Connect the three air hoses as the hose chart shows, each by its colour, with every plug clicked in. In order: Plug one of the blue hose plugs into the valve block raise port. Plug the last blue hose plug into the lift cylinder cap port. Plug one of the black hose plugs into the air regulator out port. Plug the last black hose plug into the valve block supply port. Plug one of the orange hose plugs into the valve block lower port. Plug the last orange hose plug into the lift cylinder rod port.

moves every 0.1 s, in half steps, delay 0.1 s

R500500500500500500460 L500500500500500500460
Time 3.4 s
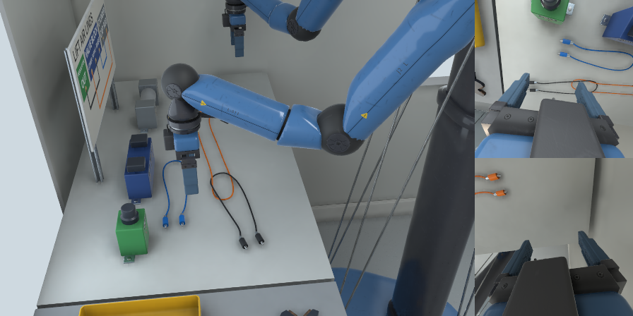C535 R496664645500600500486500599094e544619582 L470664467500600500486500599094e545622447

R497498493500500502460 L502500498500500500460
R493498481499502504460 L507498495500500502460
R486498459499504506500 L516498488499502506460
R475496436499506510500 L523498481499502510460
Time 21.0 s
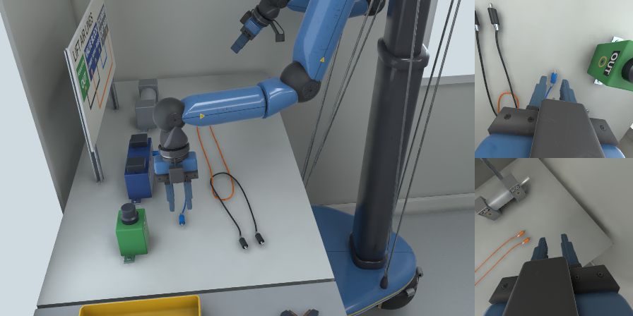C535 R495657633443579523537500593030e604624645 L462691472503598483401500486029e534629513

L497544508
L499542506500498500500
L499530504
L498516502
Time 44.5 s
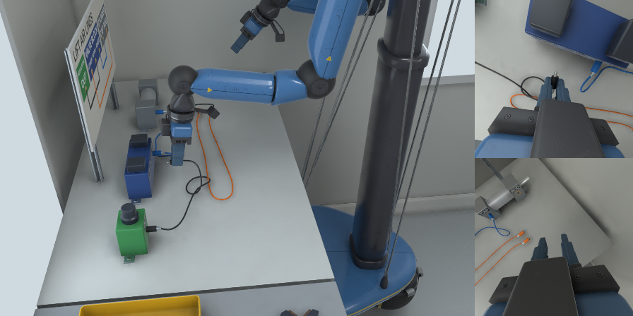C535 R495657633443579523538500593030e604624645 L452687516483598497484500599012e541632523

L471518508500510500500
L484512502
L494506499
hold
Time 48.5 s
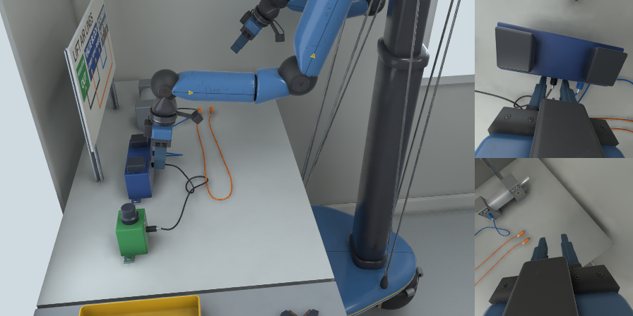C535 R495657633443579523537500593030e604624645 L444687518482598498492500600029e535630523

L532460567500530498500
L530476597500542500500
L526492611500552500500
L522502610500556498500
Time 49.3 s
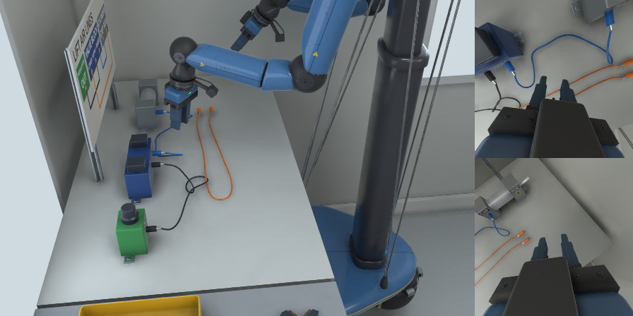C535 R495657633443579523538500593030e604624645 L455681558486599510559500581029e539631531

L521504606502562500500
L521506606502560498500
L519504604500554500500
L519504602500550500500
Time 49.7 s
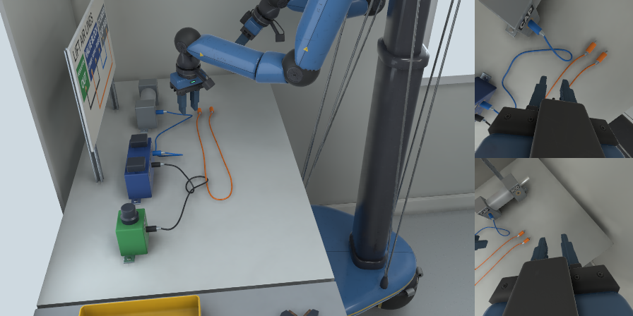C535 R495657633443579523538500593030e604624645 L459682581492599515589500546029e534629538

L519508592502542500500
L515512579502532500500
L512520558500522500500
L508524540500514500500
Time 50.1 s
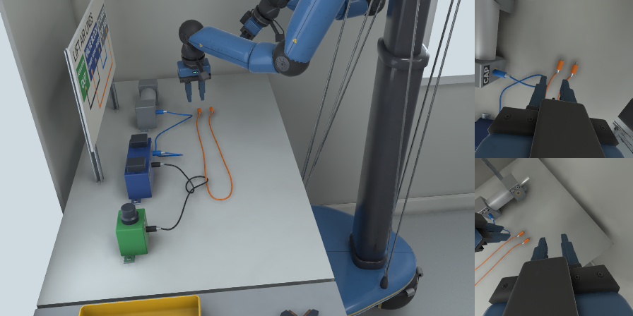C535 R495657633443579523538500593030e604624645 L463685601497599517598500519029e530626546

L505522521
L501516508
L500508500
L500502498
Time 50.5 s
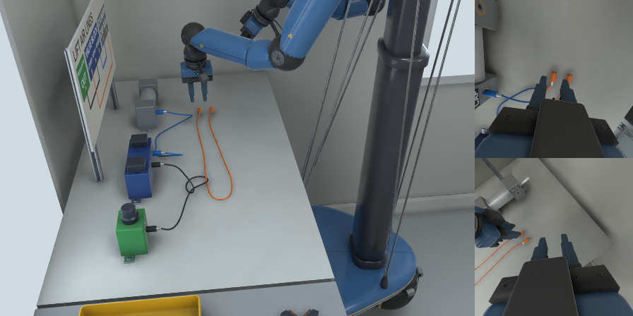C535 R495657633443579523537500593030e604624645 L464689605498599516599500514029e529625547

hold
hold
L500512498
L501528496
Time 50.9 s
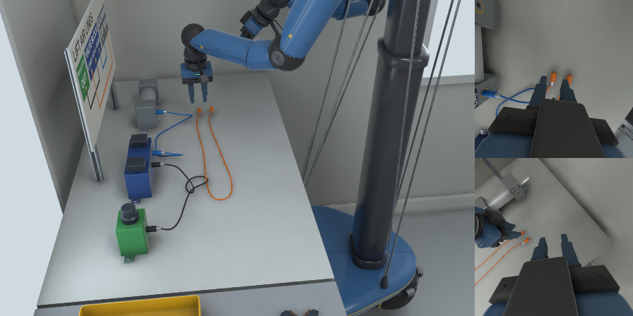C535 R495657633443579523537500593030e604624645 L464690605497599517599500515029e529625547

L501540496502502500500
L501546496
L501538496
L500522498
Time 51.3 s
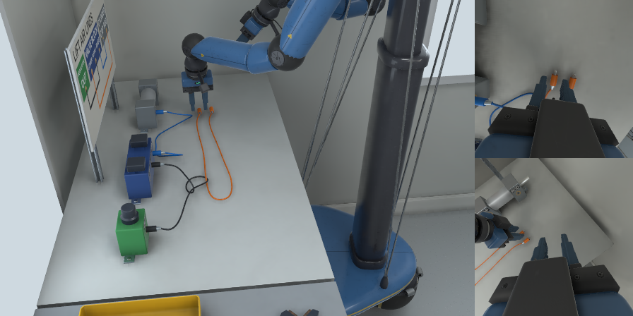C535 R495657633443579523537500593030e604624645 L464699604498598517599500514029e528625547

hold
L502502500
hold
hold
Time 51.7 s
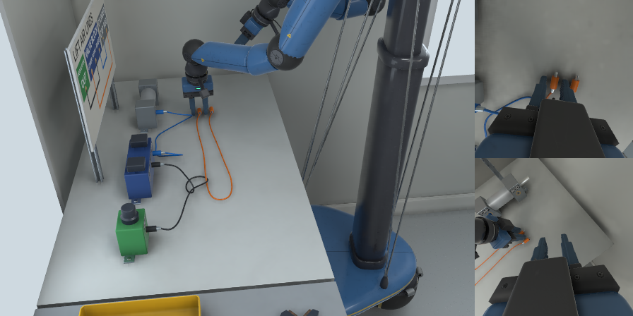C535 R495657633443579523537500593030e604624645 L464701604498598517599500514029e528625547

L500500500500500500477
hold
hold
hold
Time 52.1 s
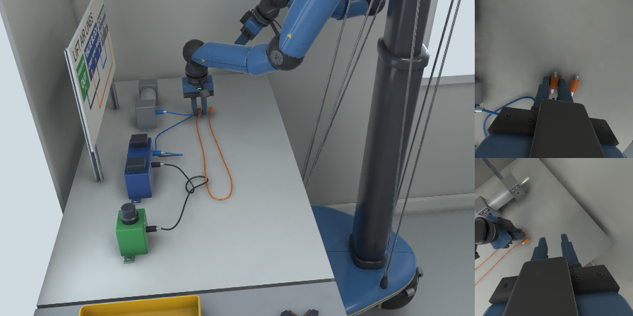C535 R495657633443579523537500593030e604624645 L464701604498598517599500514013e528625547

hold
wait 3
L500486500
L501470496500498500500
L498452484500492500500
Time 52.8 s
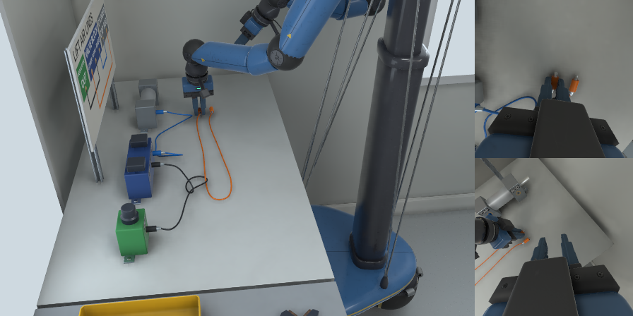C535 R495657633443579523537500593030e604624645 L464699604497598518599500514012e529625547

L497440465500486498500
L492448432500476498500
L490468404500464500500
L490484391498456500500
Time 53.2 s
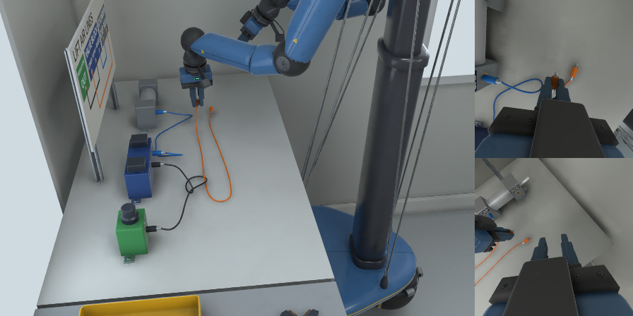C535 R495657633443579523537500593030e604624645 L463688593495598517596500528012e535629539

L488494389498452500500
L488498389500450500500
L488500391500448500500
L488500393498446500500
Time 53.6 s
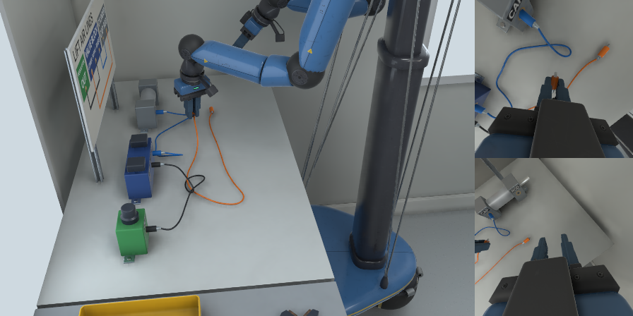C535 R495657633443579523537500593030e604624645 L460686569490598515580499561012e542632531

L488500393498444500500
L489498393498444500500
L490498391498446500500
L490498391500448500500
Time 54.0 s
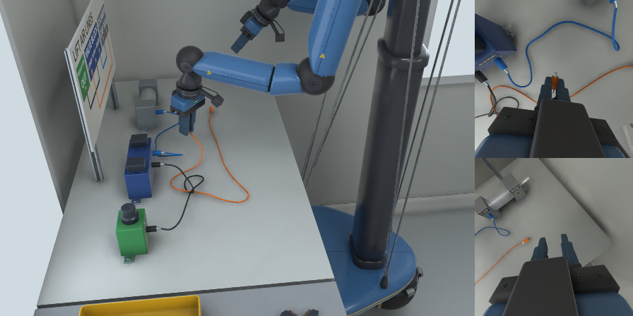C535 R495657633443579523537500593030e604624645 L458686545485598509548499588012e546633526

L490498391500448500500
L490498391498452500500
L488500393498456500500
L484506403498464500500
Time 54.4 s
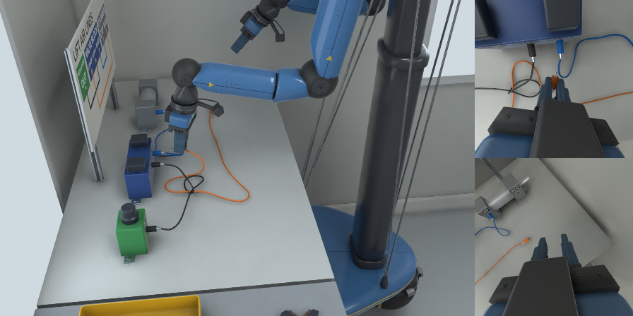C535 R495657633443579523537500593030e604624645 L456685521483598503512499599012e545633523

L478512418498472500500
L472518443498480500500
L471522465498486500500
L476518482
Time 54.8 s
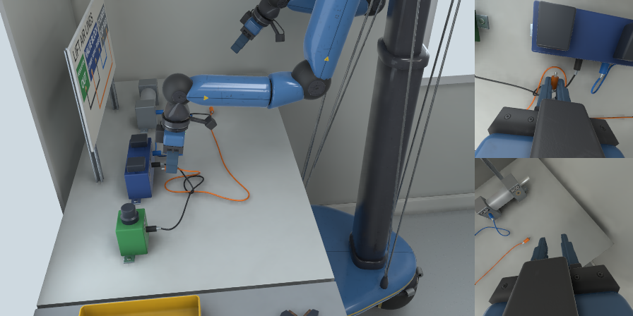C535 R495657633443579523537500593030e604624645 L451689506483599499492499600012e539631520

L484512496
L492506501
hold
L500498500
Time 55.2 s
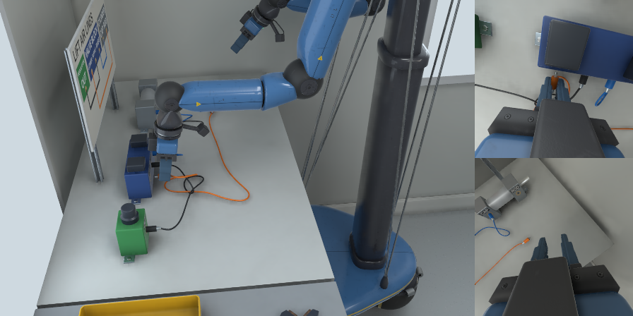C535 R495657633443579523537500593030e604624645 L448691504483599498491500600012e536630520

hold
hold
L496500499
L490500499
L482500497500500502500
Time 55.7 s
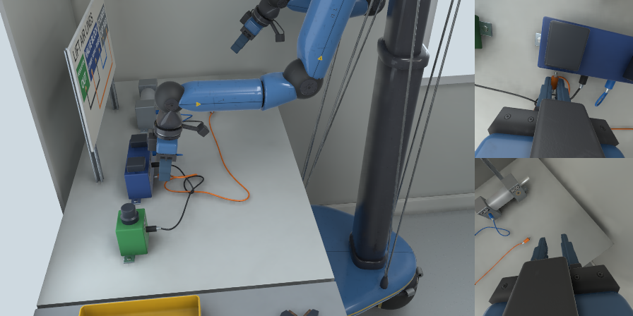C535 R495657633443579523537500593030e604624645 L447691504483599498491500600012e535630519

L478500497
L478498499
L476498498
L476500496
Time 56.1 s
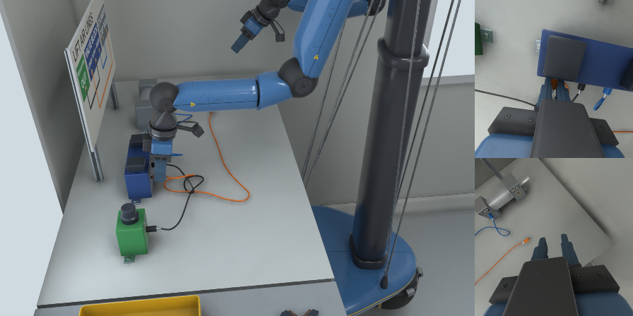C535 R496657633443579523537500593030e604624645 L444691504483599498491500600012e532629519

L476500496
hold
L480500497
hold
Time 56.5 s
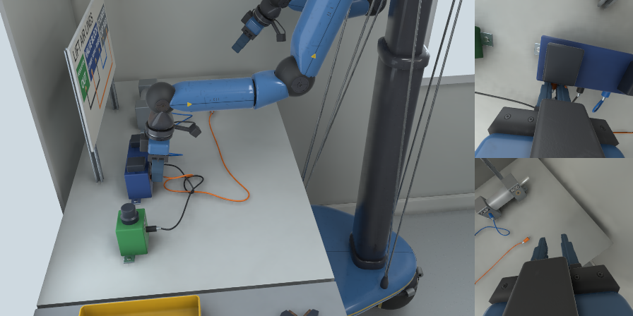C535 R496657633443579523537500593030e604624645 L443691504484599499491500600012e531629519

hold
L486500498
L490500499
L494500499
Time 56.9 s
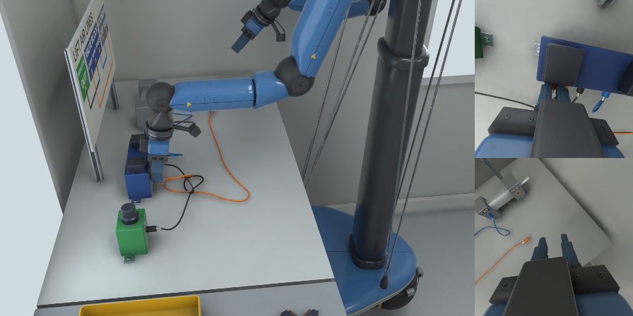C535 R496657633443579523537500593030e604624645 L443691504483599498491500600012e531629519

L500500500
L502500500
L504500501
hold
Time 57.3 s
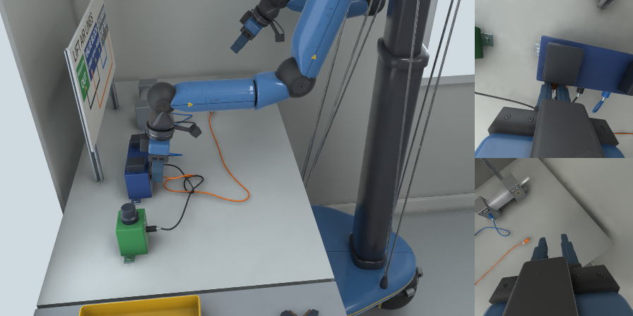C535 R495657633443579523538500593030e604624645 L443691504482598498491500600012e532629519

hold
L504500501500500500517
hold
hold
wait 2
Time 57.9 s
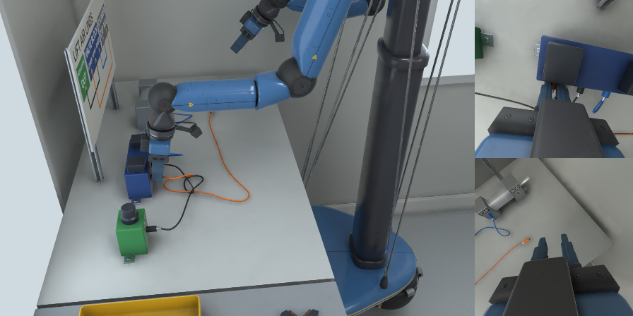C535 R495657633443579523538500593030e604624645 L443691504482598498491500600017e533629519

L502498500
hold
hold
hold
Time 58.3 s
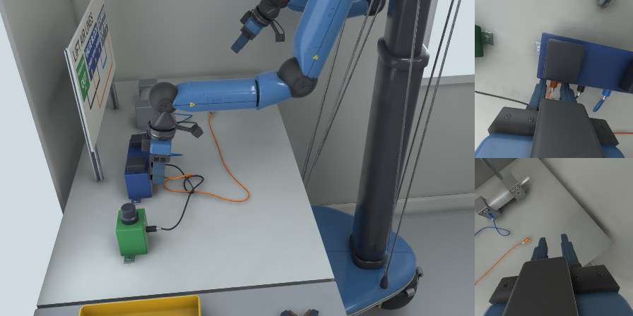C535 R495657633443579523537500593030e604624645 L444691504482598498491500600029e533629519

hold
hold
R495506493498506498500 L506486501
R486516484497512495500 L514472502
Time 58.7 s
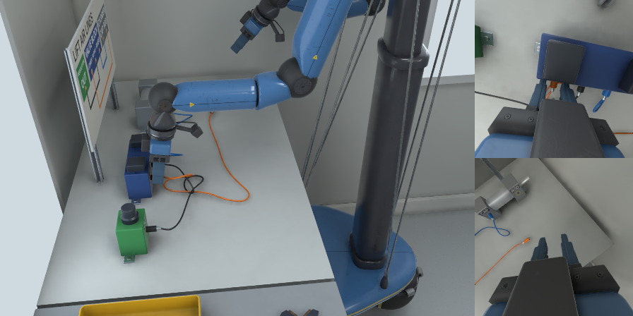C535 R495658633443579523538500592030e602625645 L444691504482598498491500600029e533630519

R472532472494526489500 L527452508501502504500
R463544462490542482500 L542434518501504510500
R458550453485556478500 L558424533499506520500
R457554447479566477500 L570420547498508530500
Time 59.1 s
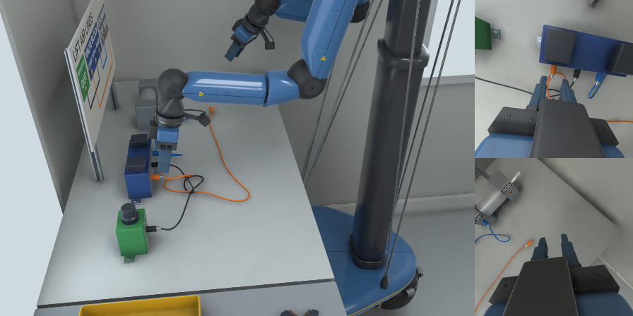C535 R489666626458585531560501580030e581632639 L451679507476597499493500600029e546633522

R458552443473572478500 L577422556499510534500
R460550444470570481500 L576428560499512534500
R461550448474562486500 L570438557500510530500
R464550454477550491500 L561446550502508525500
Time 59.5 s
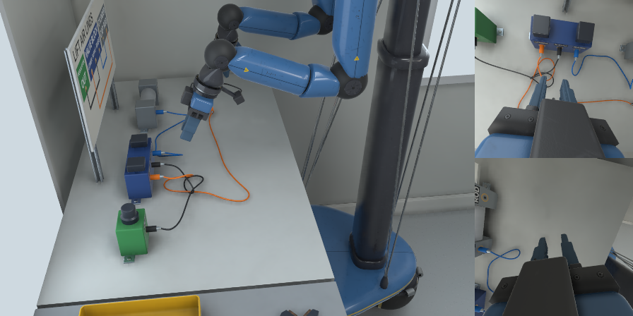C535 R479677614488596527592500539030e557633628 L467662518453588500500500600029e574633525

R471546465482538495500 L549456540501506518500
R479542475486526498500 L538466530500504512500
R490534486 L527478520501502506500
R497522495498502502500 L516488513501502504500
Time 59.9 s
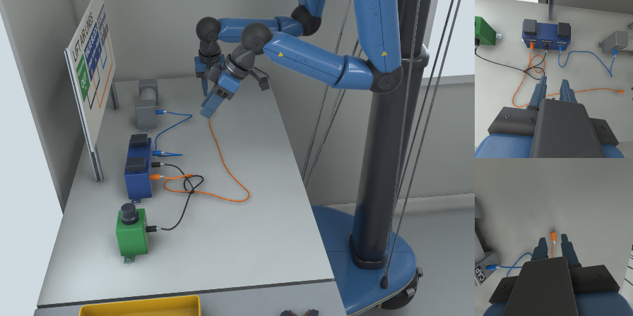C535 R474687607498598518599499514030e549632626 L477654526442582502504500600029e588630523

R498510498 L507494507
hold
hold
hold
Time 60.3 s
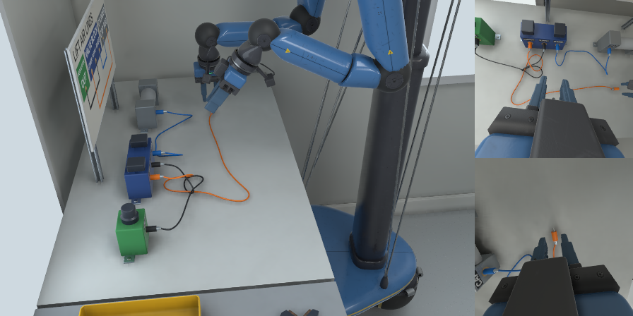C535 R474690607497598517599500514030e550632626 L478653527441581503504500600029e589629523

R500512498
R503526496
R503540494
R501546494
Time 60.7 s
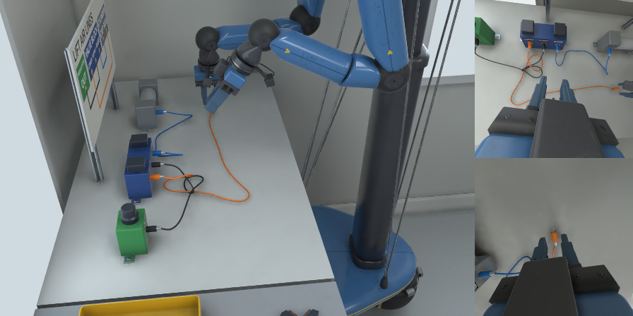C535 R474695606497598517599500514030e550632626 L478653527441581503504500600029e589629523

R501536496
R501522496
R500510498
hold
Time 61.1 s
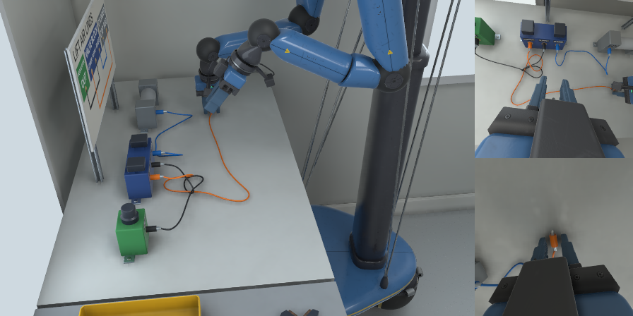C535 R474701605497598517599500514030e549632625 L478653527441581503504500600029e589629523

hold
R502500500498500500477
hold
hold
hold
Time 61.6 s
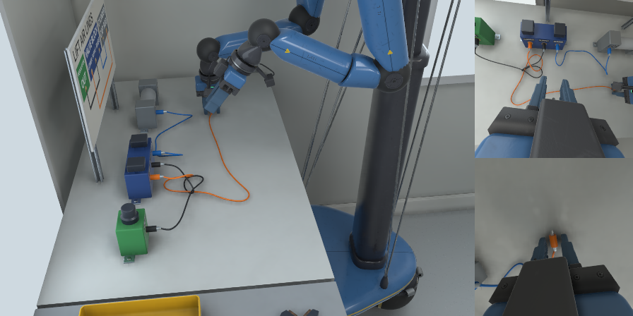C535 R474701605497599516599500514030e549632625 L478653527441581503504500600029e589629523

hold
hold
hold
hold
R500486500
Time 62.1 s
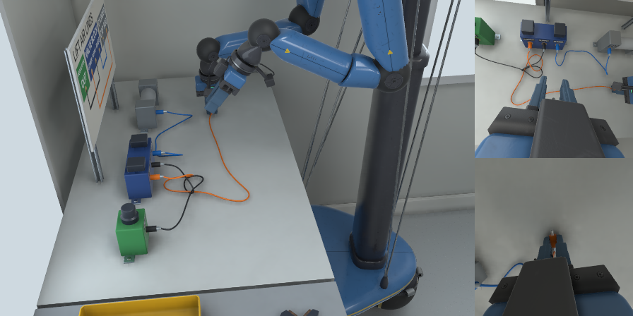C535 R474701605497599516599500514013e549632625 L478653527441581503504500600029e589629523

R498468502500496498500
R484448510500480498500
R470438522502460500500
R455450534502440500500
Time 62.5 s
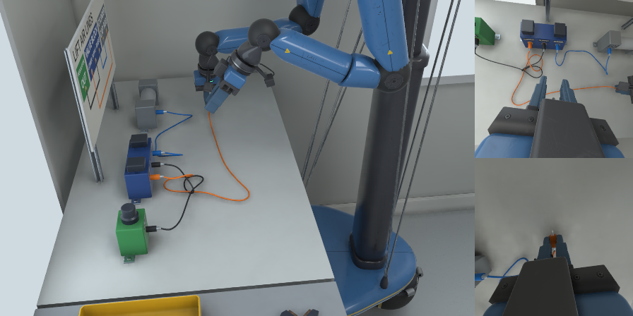C535 R472692607496599516597500525013e549632626 L478653527441581503504500600029e589629523

R441468542500424500500
R437482545500416500500
R437492543500414500500
R439498544502414500500
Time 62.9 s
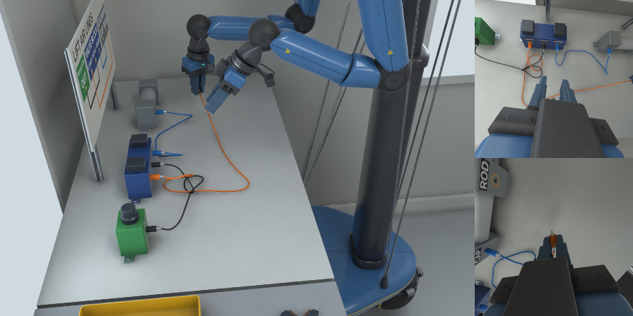C535 R459686616488599511567500574013e543631627 L478653527441581503504500600029e589629523

R439498542502414502500
R440504536500422500500
R441508530500434500500
R446514522500448502500
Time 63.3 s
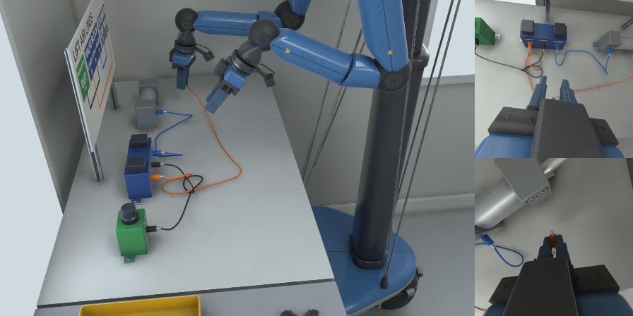C535 R446687624484599502513500599013e533628630 L478653527441581503504500600029e589629523

R456518514500464502500
R469518506502482500500
R482512499
R492506499
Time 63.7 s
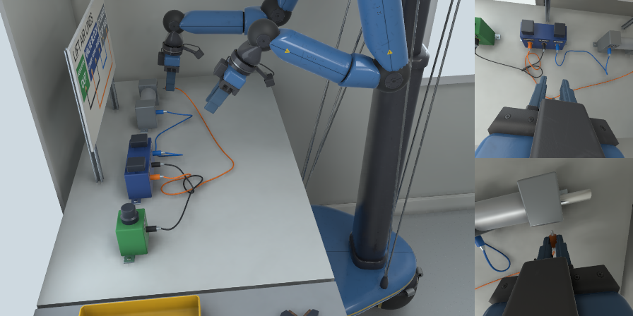C535 R437691627484599499491499600013e526625630 L478653528441581503504500600029e589629523

hold
R502500500
hold
hold
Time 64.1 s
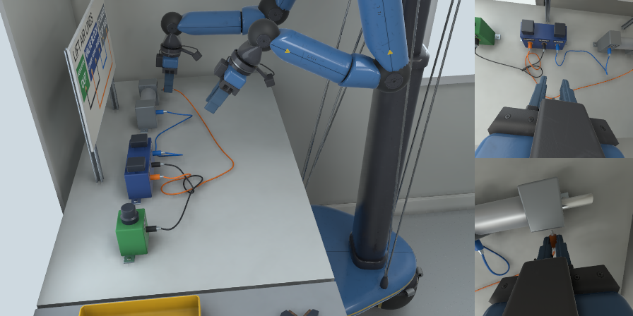C535 R436691627483599499491499600013e526625630 L478653527441581503504500600029e589629523

hold
R494498497498500500500
R489498494
R482498495
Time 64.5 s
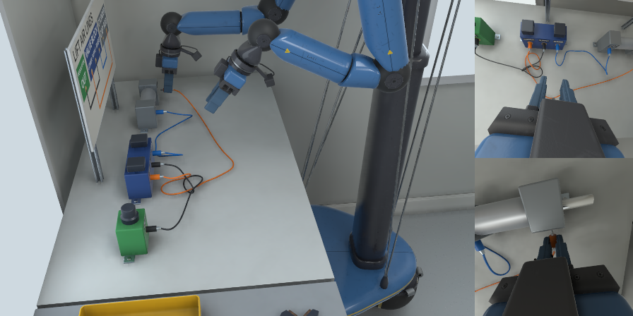C535 R435691626483599498491500600013e524624630 L478653527441581503504500600029e589629523

R478500497
R478500499
R476498498
R474500498
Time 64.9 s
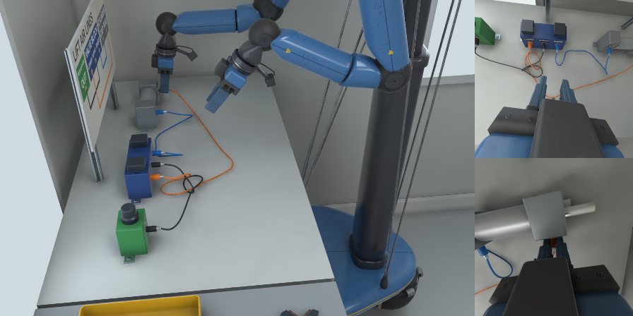C535 R433691626485599498491500600013e520622630 L479652527441581503504500600029e589629523

R474500498
hold
hold
hold
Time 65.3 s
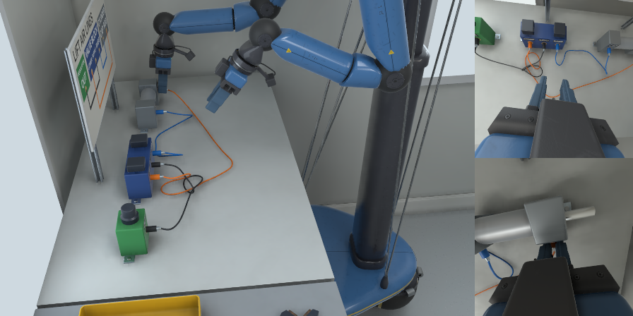C535 R432691626485599498491500600013e519621630 L479652528441581503504500600029e589629523

hold
R486500500
R490500499
R494500499
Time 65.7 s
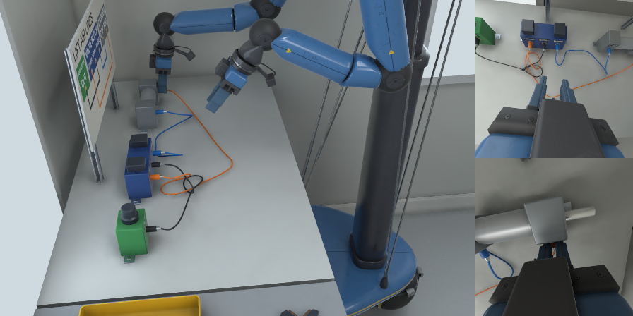C535 R432691626484599498491500600013e519622630 L479652527441581503504500600029e589629523

R500500500
R502500500
R502500498
hold
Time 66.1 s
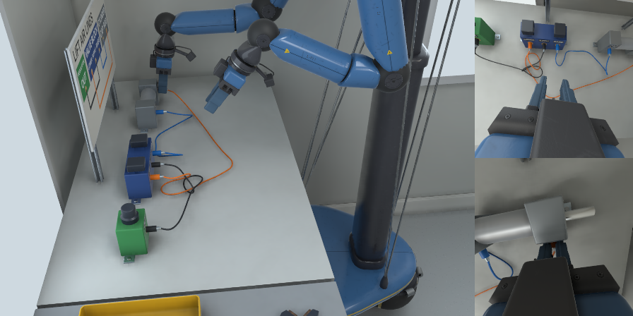C535 R432691626483599498491500600013e521622630 L478653527441581503504500600029e589629523

hold
R502500498498498500517
hold
R504500499500500500500
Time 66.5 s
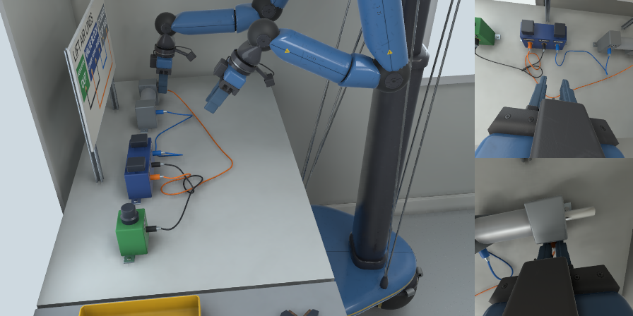C535 R432691626483599498490501600013e521622630 L478653528441581503504500600029e589629523

hold
hold
hold
hold
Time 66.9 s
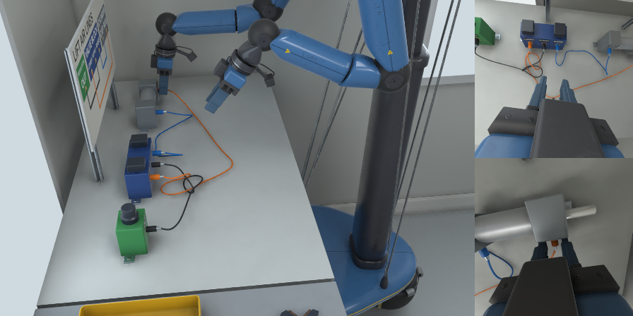C535 R432691625483599498490500600030e521623630 L478653527441581503504500600029e589629523

hold
R504488503
R512474502
R528456502502500502500
R546440505501500508500
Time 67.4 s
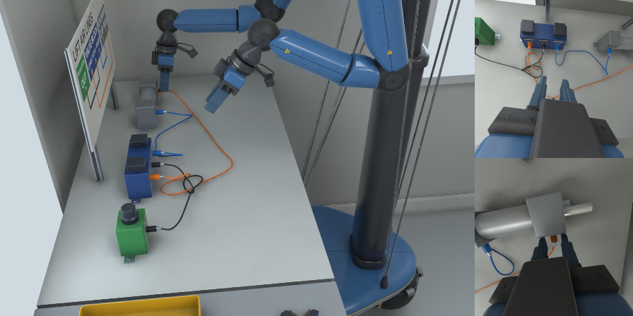C535 R435686626482598498490500600030e525625630 L478653527441581503504500600029e589629523

R566434506498500514500
R582438508497500518500
R584450508499500518500
R576460507498500516500
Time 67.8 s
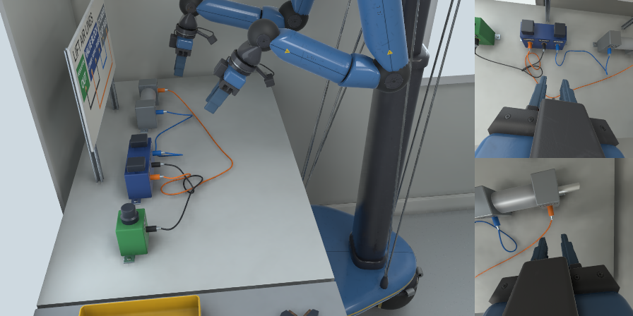C535 R451673627470595497490500600030e547632631 L478653527441581503504500600029e589629523

R560470505498500512500
R546480505499500508500
R532488503499500504500
R518492501500500502500
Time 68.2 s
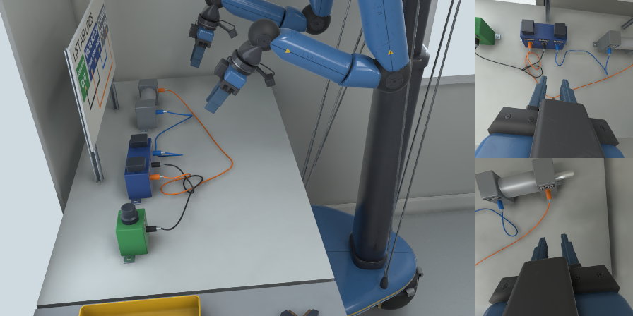C535 R462668628464593496490500600030e560634632 L478653527441581503504500600029e589629523

R508496499
hold
hold
hold
